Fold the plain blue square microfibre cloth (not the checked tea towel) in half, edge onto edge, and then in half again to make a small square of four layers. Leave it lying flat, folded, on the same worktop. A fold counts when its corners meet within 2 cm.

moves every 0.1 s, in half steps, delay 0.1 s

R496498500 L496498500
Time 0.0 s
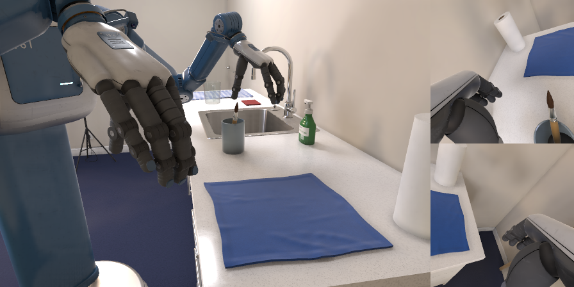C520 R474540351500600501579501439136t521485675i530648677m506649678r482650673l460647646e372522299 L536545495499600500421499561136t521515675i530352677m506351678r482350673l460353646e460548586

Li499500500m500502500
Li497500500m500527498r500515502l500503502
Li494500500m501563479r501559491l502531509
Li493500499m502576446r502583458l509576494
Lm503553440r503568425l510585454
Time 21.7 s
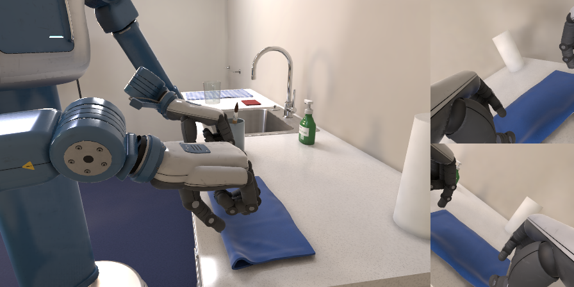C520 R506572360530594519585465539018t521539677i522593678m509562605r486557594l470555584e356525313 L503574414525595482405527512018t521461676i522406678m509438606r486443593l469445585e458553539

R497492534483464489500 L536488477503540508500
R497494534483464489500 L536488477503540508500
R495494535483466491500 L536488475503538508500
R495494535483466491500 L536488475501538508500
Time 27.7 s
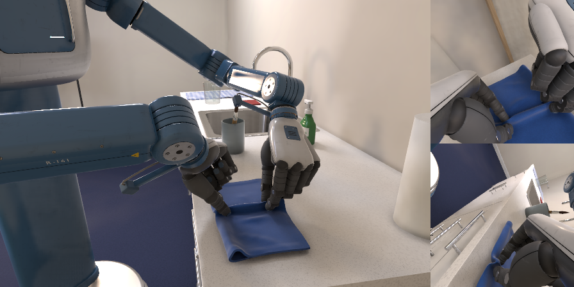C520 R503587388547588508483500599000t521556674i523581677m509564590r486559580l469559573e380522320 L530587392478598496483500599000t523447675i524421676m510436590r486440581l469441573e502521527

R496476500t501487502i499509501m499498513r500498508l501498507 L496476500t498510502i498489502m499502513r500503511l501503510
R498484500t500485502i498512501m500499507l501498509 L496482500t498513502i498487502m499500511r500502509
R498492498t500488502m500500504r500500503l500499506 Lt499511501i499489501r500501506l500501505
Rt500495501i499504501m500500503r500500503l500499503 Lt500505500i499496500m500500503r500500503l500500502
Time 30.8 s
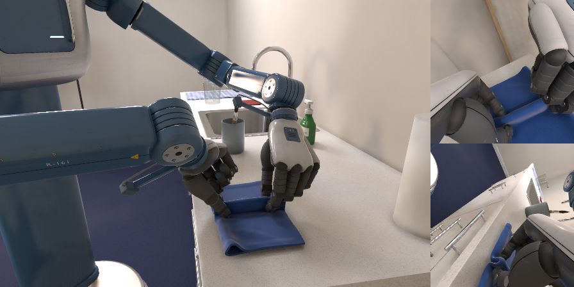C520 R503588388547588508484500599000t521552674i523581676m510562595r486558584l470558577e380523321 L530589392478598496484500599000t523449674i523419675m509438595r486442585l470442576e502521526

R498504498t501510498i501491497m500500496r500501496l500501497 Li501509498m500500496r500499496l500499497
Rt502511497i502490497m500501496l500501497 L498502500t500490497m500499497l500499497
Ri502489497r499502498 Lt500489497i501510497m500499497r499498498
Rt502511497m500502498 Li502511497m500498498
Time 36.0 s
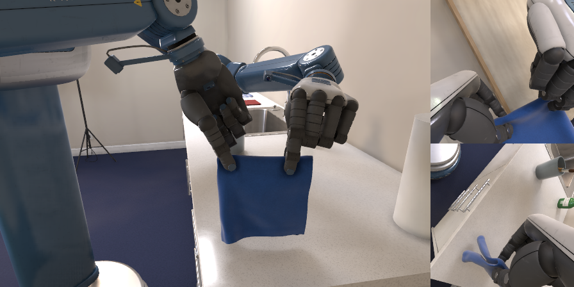C520 R506551367539576448516550585000t521552676i523579676m510564589r485561580l469559572e392494310 L533552361469584456516550585000t523446675i523419677m509436589r486439580l469441572e502525504

R498498500500500498500
hold
R496498500
hold
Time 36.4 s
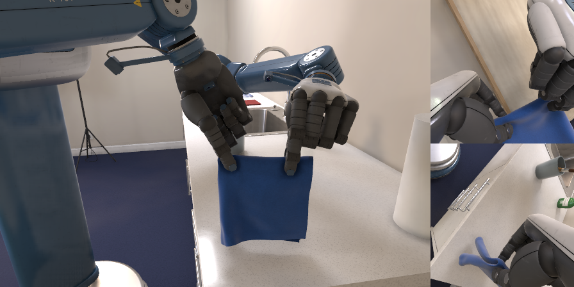C520 R506551367539576448516549585000t521552676i523579676m510564589r485561580l469559572e392494310 L533552361469585456516550585000t523446675i523419677m509436589r486439580l469441572e502525504

hold
hold
hold
hold
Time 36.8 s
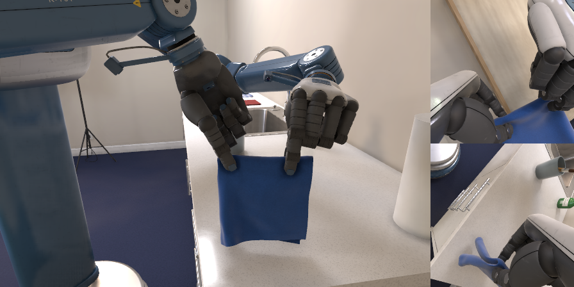C520 R506551367539576449516549585000t521552676i523579676m510564589r485561580l469559572e392494310 L533552361469585456516550585000t523446675i523419677m509436589r486439580l469441572e502525504

hold
hold
hold
hold
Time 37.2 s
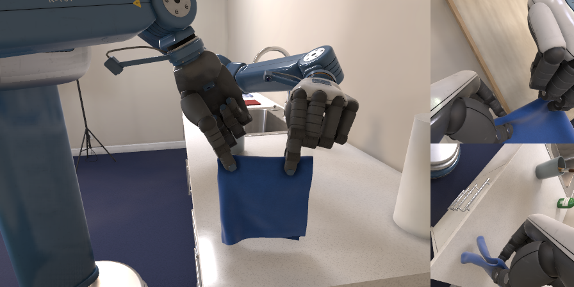C520 R506551367539576449516549585000t521552676i523579676m510564589r485561580l469559572e392494310 L533552361469585456516550585000t523446675i523419677m509436589r486439580l469441572e502525504

hold
hold
hold
hold
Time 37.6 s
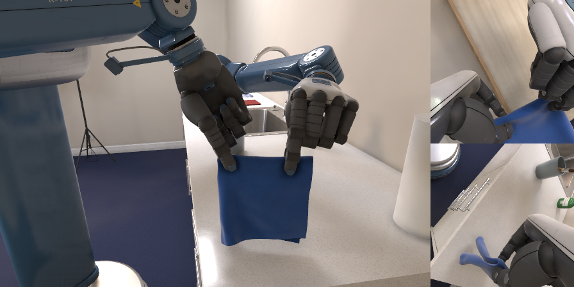C520 R506551367539576449516549585000t521552676i523579676m510564589r485561580l469559572e392494310 L533552361469585456516550585000t523446675i523419677m509436589r486439580l469441572e502525504

hold
hold
hold
hold
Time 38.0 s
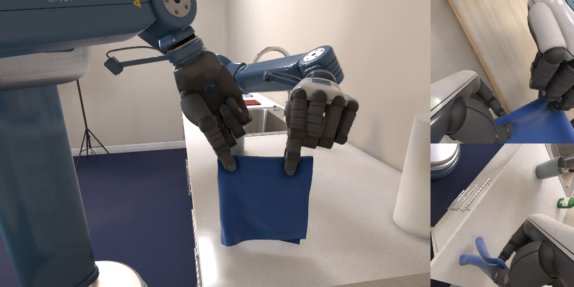C520 R506551367539576449516549585000t521552676i523579676m510564589r485561580l469559572e392494310 L533552361469585456516550585000t523446675i523419677m509436589r486439580l469441572e502525504

hold
hold
hold
hold
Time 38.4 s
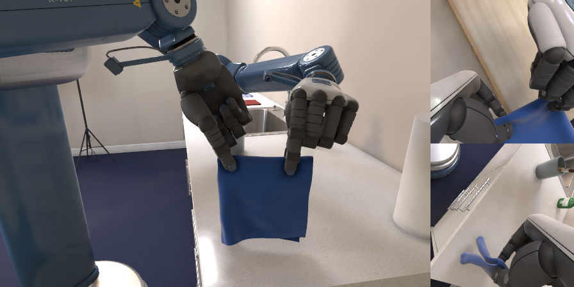C520 R506551367539576449516549585000t521552676i523579676m510564589r485561580l469559572e392494310 L533552361469585456516550585000t523446675i523419677m509436589r486439580l469441572e502525504

hold
hold
hold
hold
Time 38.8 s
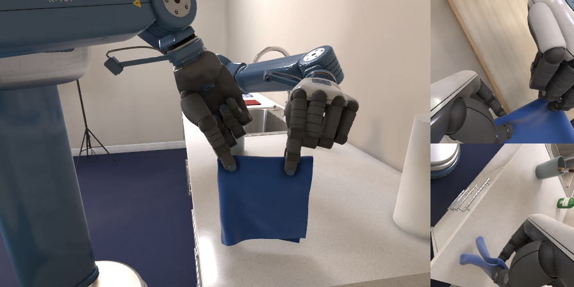C520 R506551367539576449516549585000t521552676i523579676m510564589r485561580l469559572e392494310 L533552361469585456516550585000t523446675i523419677m509436589r486439580l469441572e502525504

hold
R501516516 L501514516
R507532536 L507532538
R511542563 L515542563
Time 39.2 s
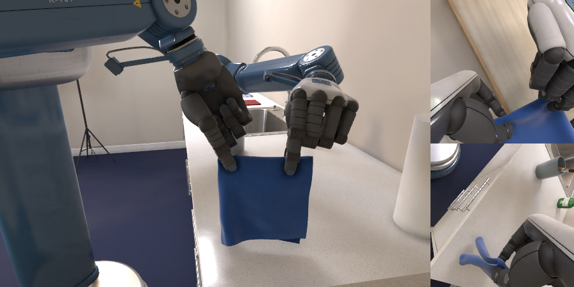C520 R507553368539576449516549586000t521552676i523579676m510564589r485561580l469559572e394496312 L533554363469585457516550585000t523446675i523419677m509436589r486439580l469441572e501526507

R517536583 L519536581500500500500e494506547
R522528599e559520557 L524526596e495498559
R525520606 L524522604e493496563
R523520609 L525522606
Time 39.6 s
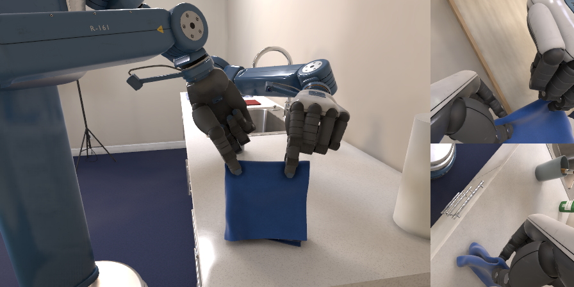C520 R511561385539576448516550585000t521552676i523579676m510564589r485561580l469559572e405500323 L538561380470585456516550585000t523446675i523419677m509436589r486439580l469441572e499527520

R521526607 L523526607
R522534605 L522534603
R522540603 L522542601
R522548597 L522550595
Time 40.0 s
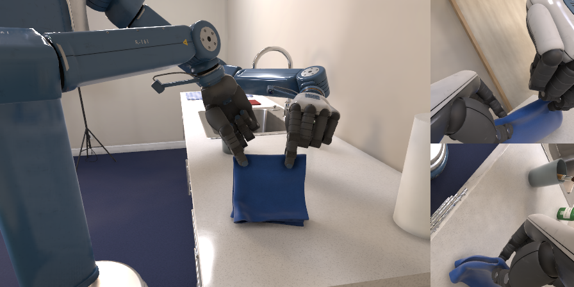C520 R517567407538576448516550585000t521552676i523579676m510564589r485561580l469559572e415505339 L544567401470585456516550585000t523446675i523419677m509436589r486439580l469441572e495527533

R519556589 L521556589e492498525
R516556579 L518558575
R511552567 L515552567
R508540554 L510542553
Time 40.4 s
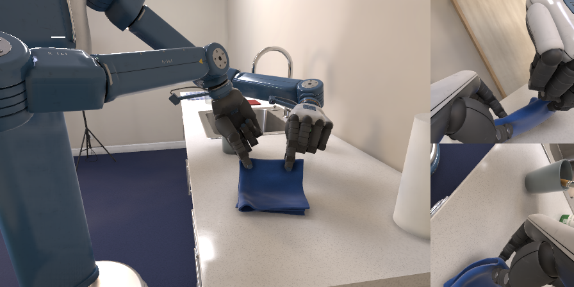C520 R522578424538576447516550585000t521552676i523579676m510564589r485561580l469559572e421511353 L549578419470584456516550585000t523446675i523419677m509436589r486439580l469441572e493527540

R507528542 L507530542
R504518530 L504516528
R502510520 L501508518
L499502508
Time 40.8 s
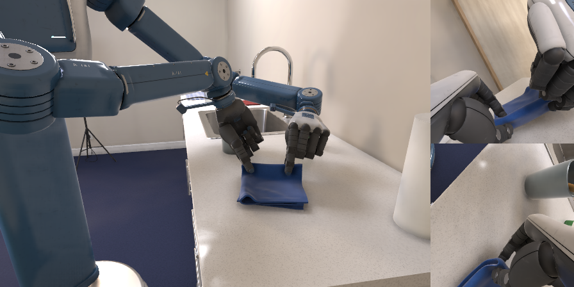C520 R524584432539576448516550585000t521552676i523579676m510564589r485561580l469559572e423513360 L551584427469584456516550585000t523446675i523419677m509436589r486439580l469441572e491528541

hold
hold
hold
hold
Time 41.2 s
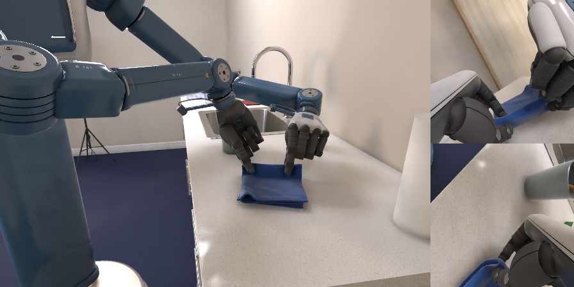C520 R524584433539576448516550585000t521552676i523579676m510564589r485561580l469559572e423513360 L551585427469585456516550585000t523446675i523419677m509436589r486439580l469441572e492528541

hold
Rt501511497i501492498m499500503r500499502l501499502 Lt499491498i502510497m500500503r500501502l501501502
R496498502t501500499i500502500m499499506r500499505l502497505 Lt498502500i500500499m500501506r500501505l501501505
Rt500497500i499506501m500496511r500497512l501497509 L498498502t498505501i499497501m499504511r500503512l501503510
R496498504t500493500i498510501m500499512l500498506 L498498504t498509501i499493501m499502512
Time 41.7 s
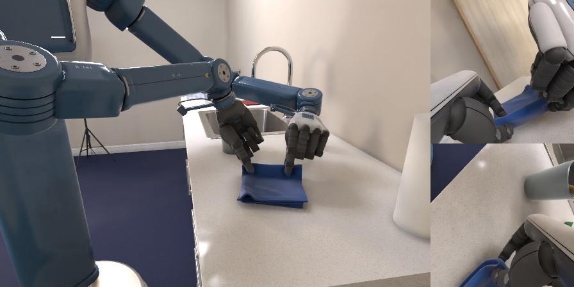C520 R524584433539576448516550585001t521550676i523582677m509562596r486558586l470556578e423514360 L551585428469585456516550585001t522450676i522417678m509438596r486441586l470443578e492528541

R498496506t500495501i499506501m500500508 L498496506t498506501i499496501l500501505
R499490510t500494501i499506501m499502505r500500503l500500502 L497490508t499507500i499495500m500498505r500500503l500500503
R499484510t500494500i499505500m500500502l501500502 L499484510t500506500i499494500
R497474510t500492500i499508500l501500502 L501474510t501508500i500492500
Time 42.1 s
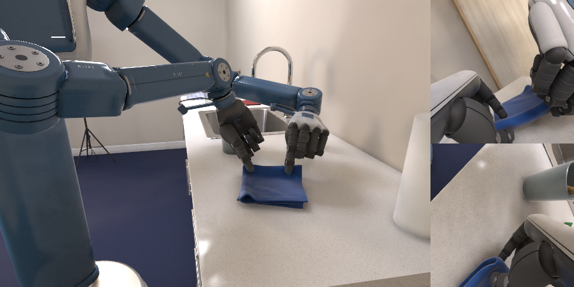C520 R524583435539576448516550585013t521542677i521591678m509562605r486557593l469556582e424513361 L551584429469585456516550585013t521459677i521410678m509438605r486443593l469444584e491527542

R497464508t501492500i500508500l501500502 L503462508t501508500i500491500
R494444502i500506500 L504444500
R489428493t500497500e515466485 L507428489e522474500
R484412479 L510410475
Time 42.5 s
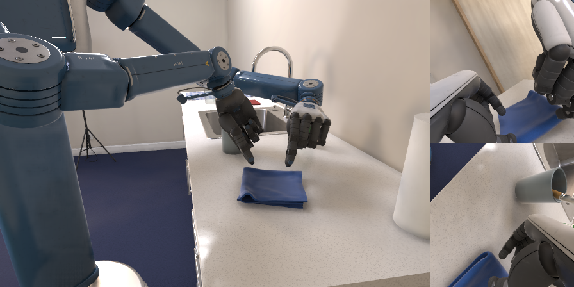C520 R523573436540576449516549585024t522535677i522599678m509562605r486557594l470556584e425509359 L553574429469585456516550585025t522466677i522401679m509438605r486443594l469444585e493523545

R479404468e515436457 L513404463
R476406456e512424445 L514404451
R476414452e506430447 L514414447500500498500
R478438456e497460462 L510434453
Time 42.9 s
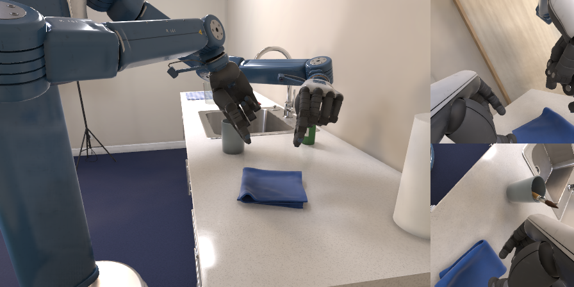C520 R519555428541576449516549586025t521534677i521599678m509562605r486557594l470556584e426496347 L556556420470585457516549586026t522466677i522401679m509438605r486443594l469444585e500518541

R483456467 L507456463
R489480483 L503478482
R495490492
R496498500
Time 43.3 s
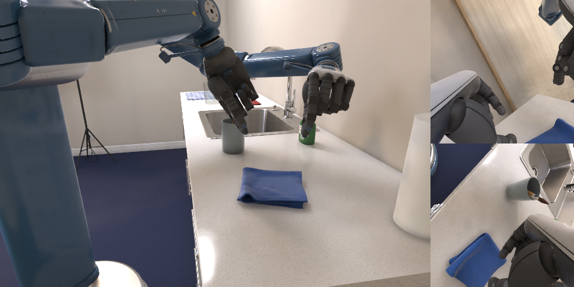C520 R517550423540576449516549586025t521534677i521599678m509562605r486557594l470556584e425494343 L558550415470585457516549586026t522466677i522401679m509438605r486443594l469444585e502516537

hold
hold
hold
R496496496 L496496496
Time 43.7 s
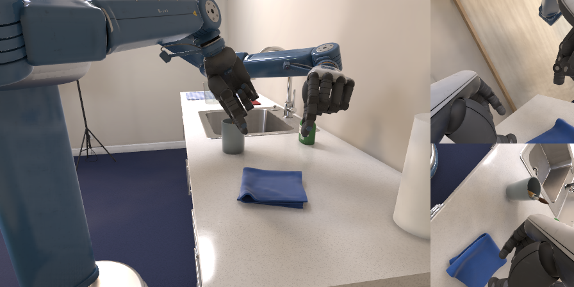C520 R517550424539576448516550585025t521534677i521599678m509562605r486557594l470556584e425493343 L558550415470585457516549585026t522466677i522401679m509438605r486443594l469444585e502516537

R496496496
L496496498
hold
R496498500
hold
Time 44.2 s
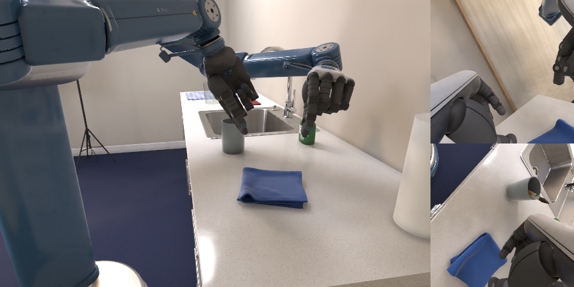C520 R517550423539576448516550585025t521534677i521599678m509562605r486557594l470556584e425493343 L558550415470585457516549585026t522466677i522401679m509438605r486443594l469444585e502517537

R493500487502498500500t500504500i500496500
R489500465506492502500t500506500i500495500
R485510437512486503500i500494500
R481526417516482503500t500504500i500494500
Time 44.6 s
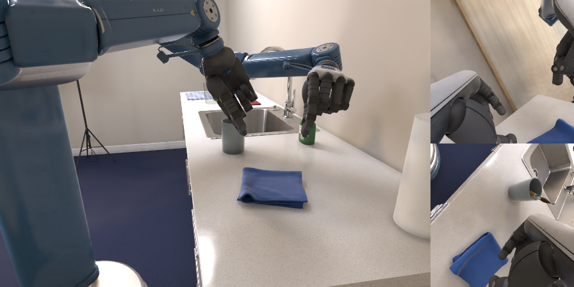C520 R516550418541578453511546588017t521539677i522594678m509562605r486557594l470556584e420494337 L558550415470585456516550585026t522466677i522401679m509438605r486443594l469444585e502517537

R481548415516480503500t500504500i500495500
R482564425516478503500t500501500i500498500
R487578441516478505500t500505499i500494499m499500499r500500499l500500499
R490586455518480505500t500501500i500499500m499500501r501500500l500500501
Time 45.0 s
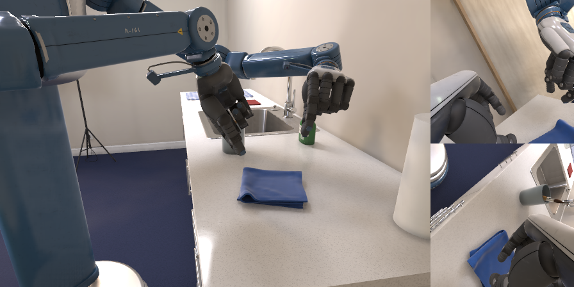C520 R513563403546584470496536593011t522543676i522589678m509561605r486557594l470556584e406501325 L557550415470585457516549585026t522466677i522401679m509438605r486443594l469444585e502517537

R494578470516482503500t500501499i500497499r501500500l501500500
R495558482514484503500t500500501i500502500r500500501l501500501
R495532490510488501500
R496512496 L496496500
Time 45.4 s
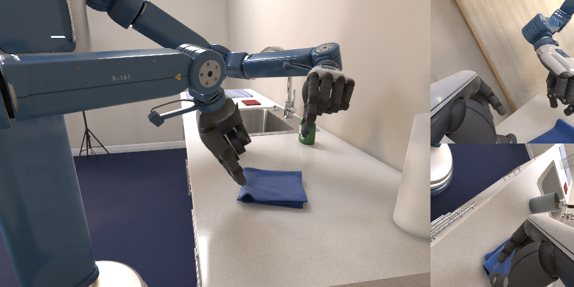C520 R513576400546587484485526595010t521544677i522588678m509562606r486557594l470556585e400508324 L558550415470585457516549585026t522466677i522401679m509438605r486443594l469444585e502517537

hold
hold
R496498500
hold
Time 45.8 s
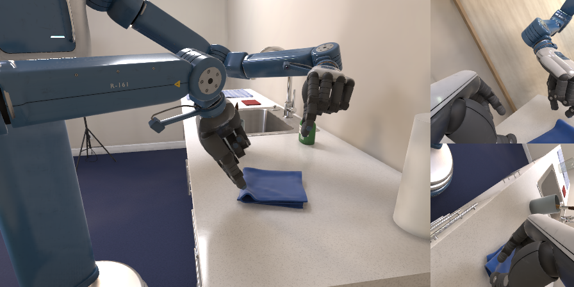C520 R512577400547587484485525596010t521544677i522589678m509562606r486557594l470556585e399509324 L558550415470585457516549585026t522466677i522401679m509438605r486443594l469444585e502516537

L496498498
R498498502
hold
hold
hold
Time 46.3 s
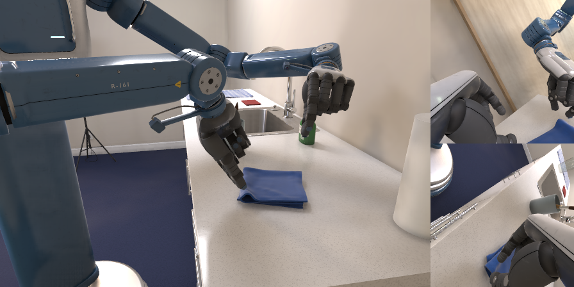C520 R513577400547587484485525596010t521544677i522589678m509562606r486557594l470556585e400509324 L557550415470585457516549585026t522466677i522401679m509438605r486443594l469444585e502517537

R496516498
R496534498500498500500
R496544498
R498534500 L498496500
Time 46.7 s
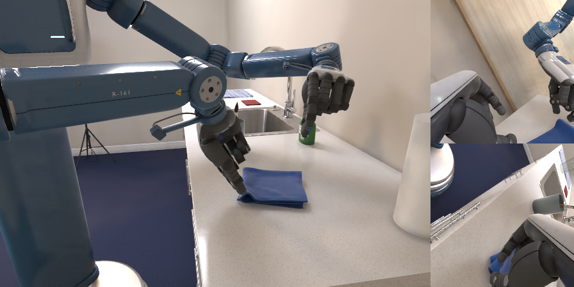C520 R513583400546587485484525595010t521544677i522589678m509562606r486557594l470556585e399511326 L557550415470585457516549585026t522466677i522401679m509438605r486443594l469444585e502517537

R496524500
R496514498
R496508498
R496504500t500503499i500499500
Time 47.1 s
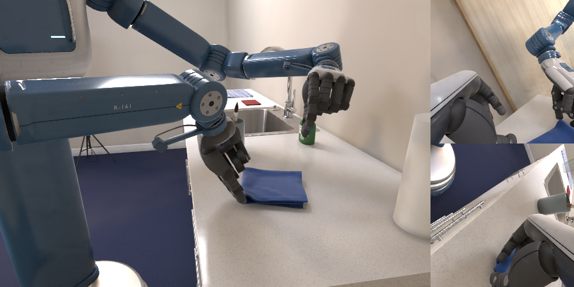C520 R512587400547587485484525595010t521544677i522589678m509562606r486557594l470556585e399513327 L558550415470585457516549585026t522466677i522401679m509438605r486443594l469444585e502517537

R496502504i499500500
R496502506t500506498i500497499m500500498r500500498l500500499
R496500506t500501500i499500500m500500499r500500499
R495500506t500502501i500498501
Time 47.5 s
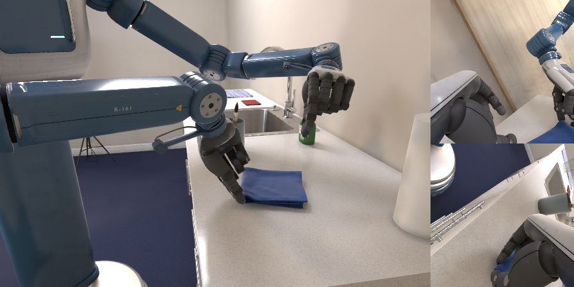C520 R512587401547587485484525595003t522549676i522586677m509562605r486557593l470556584e399514327 L558550415470585457516549585026t522466677i522401679m509438605r486443594l469444585e502517537

R495500508m500500501r500500501l500500501
R495502508t500504500i500497500
Rt500505500i500496501
Ri500497501
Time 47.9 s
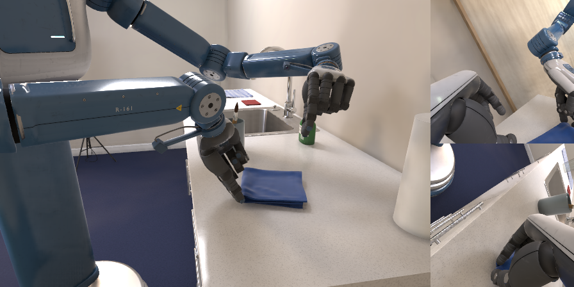C520 R512588402547587485484525595000t522552677i523581678m509562605r486557594l470556585e399514328 L558550415470585457516549585026t522466677i522401679m509438605r486443594l469444585e502517537

Rt500501500i500501500
Rt500509497i501493497m500500498r500500498l500500498
Rt501514496i502488496m500499495r500500496l501500496
R498498500r500500496l501501496
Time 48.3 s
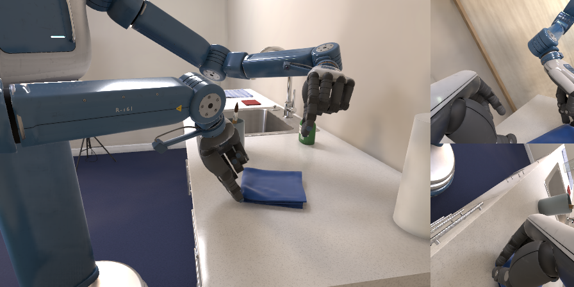C520 R512588402547587485484525595000t522557676i523577677m509561603r486557592l470556583e399514328 L558550415470585457516549585026t522466677i522401679m509438605r486443594l469444585e502517537

Rt501512496i502489496m500500495r500500496l501501496
Rt501510497i502491497m500500495r500500496l501501496
Rt500508498i501493498r500500496
Rt500505499i500496499m500500496r500501496l500501497
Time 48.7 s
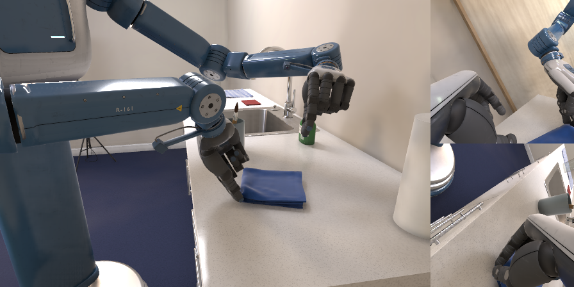C520 R512588402547587485484525595000t522558676i524575677m509561597r486557587l470557578e399514328 L558550415470585457516549585026t522466677i522401679m509438605r486443594l469444585e502517537

Rt500503499i500498499m500500496r500501496l500501497
Rt500501500i500499500m500501496l500501497
Rt500501500i500500501m500501499r499502499l500500499
Rt500501500i500501500m500501502r499501502l500499502
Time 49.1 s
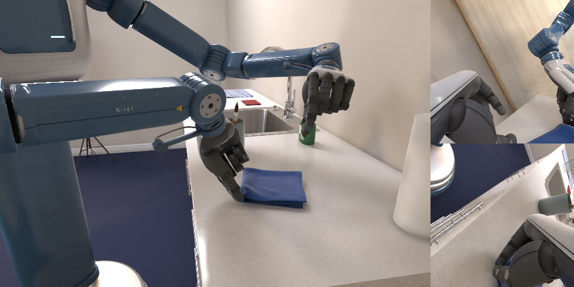C520 R512588402547587485484525595000t521557676i523576678m509562593r486558583l470558575e399514328 L558550415470585457516549585026t522466677i522401679m509438605r486443594l469444585e502517537

Rm500500504r499500504l500499504
R496498498i500499500l501499502
R498496494t500499500i499501501m500500503r500500503l501500502
R499496490t500497500i499502500m500501505r500500503l500500502
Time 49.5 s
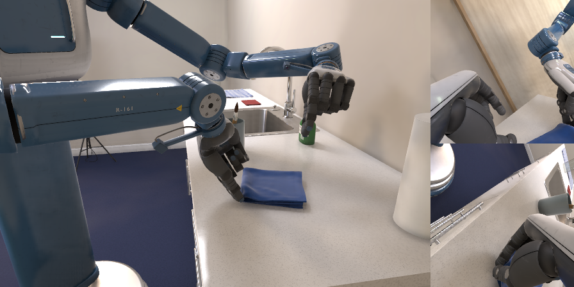C520 R512588402547587485484525595000t521557676i523577678m509562597r486558587l470557578e399514328 L558550415470585457516549585026t522466677i522401679m509438605r486443594l469444585e502517537

R499494486t500493500i499507500m500502505r500501505l500499502
R499490486t501498500i500502500m500500503r500500503l500500502
R497480490t500496500i499504500m500500503r500500503l500500502
R494470496t500495500i499505500r500499502l501500502
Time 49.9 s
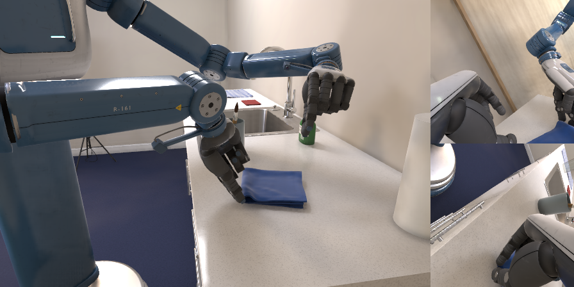C520 R512586400547587485484525595000t521552676i523581678m509563602r486558591l469557581e398513327 L558550415470585457516549585026t522466677i522401679m509438605r486443594l469444585e502517537

R488452501t500491500i499509500m500499502r500499502l501500502e507476487
R484436501t500491500i499509500m500499501l501500502
R482420501m500499501r500499501l500499502
R480418504
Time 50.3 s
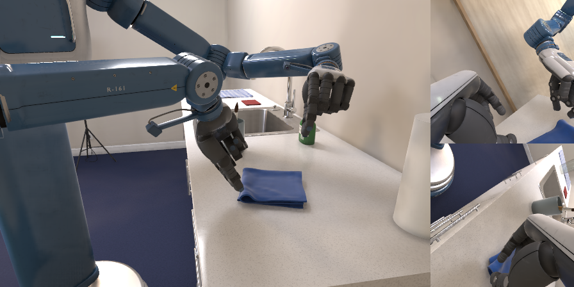C520 R510574400547587485484525595012t521542676i522590678m509562605r486557594l470556584e398508322 L558550415470585457516550585026t522466677i522401679m509438605r486443594l469444585e502517537

R482422503
R486438503
R494462500l501500500
hold
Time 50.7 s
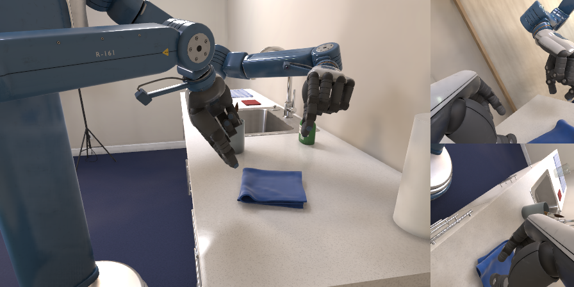C520 R508562400547587485484525595013t521542676i522591678m509562605r486557594l469555584e398503319 L558550415470585457516549585026t522466677i522401679m509438605r486443594l469444585e502517537

R496500500
hold
hold
hold
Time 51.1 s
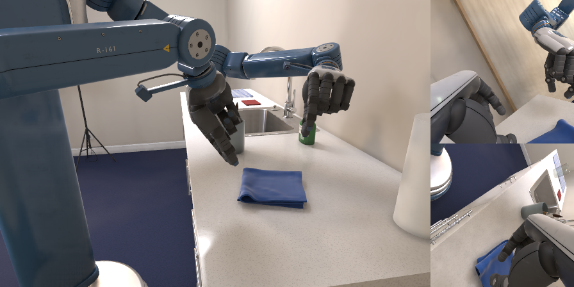C520 R508562400547587485484525595014t521541676i522591678m509562605r486557594l470555584e398503319 L558550415470585457516549585026t522466677i522401679m509438605r486443594l469444585e502517537

hold
hold
hold
hold
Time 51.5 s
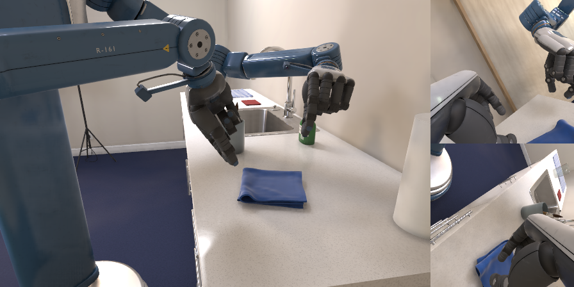C520 R508562400547587485484525595014t521541676i522591678m509562605r486557594l470555584e398503319 L558550415470585457516549585026t522466677i522401679m509438605r486443594l469444585e502517537

hold
hold
hold
hold
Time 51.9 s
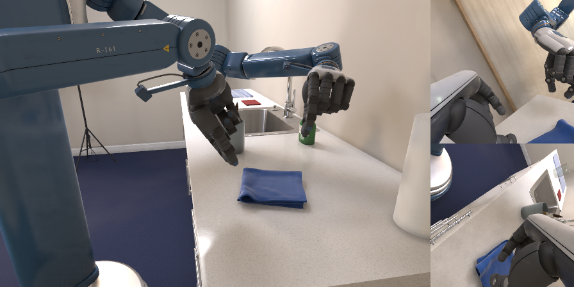C520 R508562400547587485484525595014t521541676i522591678m509562605r486557594l470555584e398503319 L558550415470585457516549585026t522466677i522401679m509438605r486443594l469444585e502517537

done
